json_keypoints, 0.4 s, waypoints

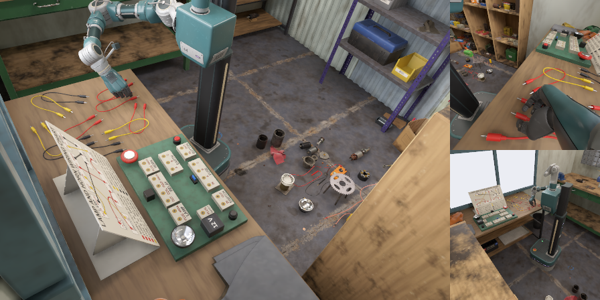R 341 -140 797, -46 -1 -89, 17 98 -10, 9, tips 15 30 124, 15 65 126, 7 44 74, -10 41 66, -21 39 59. Base. Camera 1071 848 1791, -58 -34 -74, -63 77 14
{"arm": {"points": [396.6, -138.3, 903.2, 338.4, -154.0, 798.4, 343.4, -125.2, 795.4], "thumb": [15.1, 30.0, 124.3], "index": [14.9, 65.0, 125.5], "middle": [6.5, 43.9, 74.2], "ring": [-9.9, 40.5, 65.9], "little": [-21.2, 38.8, 59.5]}, "base": [0.0, 0.0, 0.000]}

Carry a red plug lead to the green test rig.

{"arm": {"points": [338.3, -140.2, 913.7, 335.4, -154.4, 793.7, 340.4, -125.8, 793.7], "thumb": [15.0, 30.6, 124.4], "index": [14.9, 64.0, 125.6], "middle": [6.5, 43.8, 74.2], "little": [-21.1, 38.8, 59.6]}}
